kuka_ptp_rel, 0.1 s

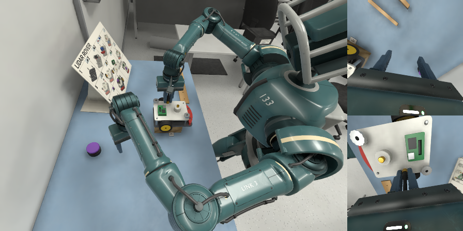R joints 110 28 -108 104 -75 78 -39, 431 -86 128, 0 0 -100, 94 35 0, 15. L joints 91 35 -86 86 90 -94 1, 521 174 122, 0 0 -100, 76 65 0, 70. Torso joints 379. Base. Camera 382 477 675, 1 -66 -75, -98 -15 12

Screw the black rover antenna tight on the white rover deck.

R: PTP_REL {A1 0.44, A2 -0.19, A3 -0.60, A4 -0.17, A5 0.40, A6 -0.40, A7 10.30}
R: GRIP(10.2)
L: PTP_REL {A1 -0.01, A2 -0.03, A3 -0.01, A4 -0.06, A5 0.00, A6 0.00, A7 -0.03}
